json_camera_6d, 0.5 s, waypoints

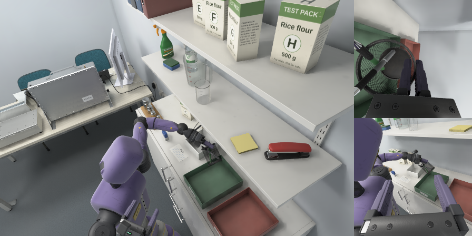R -100 279 649, 38 -62 68, 92 21 -33, 68. L 179 150 1111, 85 52 -9, 10 -33 -94, 7. Camera 1105, -13 -72 -69
{"right": {"position": [-0.100, 0.279, 0.649], "rotation": [-0.059, -0.755, -0.653, 0.922, 0.210, -0.326], "gripper": 0.068}, "left": {"position": [0.179, 0.150, 1.111], "rotation": [0.512, -0.792, 0.332, 0.104, -0.327, -0.939], "gripper": 0.007}}

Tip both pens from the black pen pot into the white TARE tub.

{"right": {"position": [-0.100, 0.279, 0.649], "rotation": [-0.060, -0.755, -0.653, 0.922, 0.209, -0.327], "gripper": 0.068}, "left": {"position": [0.181, 0.100, 1.172], "rotation": [0.419, -0.670, 0.613, 0.076, -0.647, -0.759], "gripper": 0.000}}
